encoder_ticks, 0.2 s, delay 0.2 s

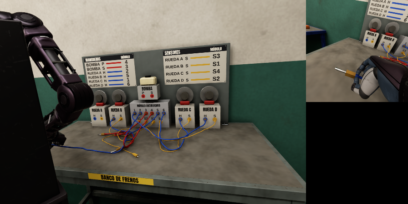R joints -45 12 -14 112 -57 -42 121, 222 -189 56, 44 20 -88, 53 -85 7, 0, tips 14 30 89, 16 46 92, 6 37 53, -9 36 47, -18 35 43. Torso joints 936. Base. Camera -701 -34 423, 72 -66 -22, -68 -73 -7
1531,2188,1893,3321,1404,1575,3423,0,14,30,89,16,46,92,6,37,53,-9,36,47,-18,35,43,936,0,0,2048

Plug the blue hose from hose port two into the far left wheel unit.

1610,2184,1880,3315,1425,1443,3452,0,16,42,83,19,32,83,6,38,53,-9,35,47,-18,35,43,936,0,0,2048
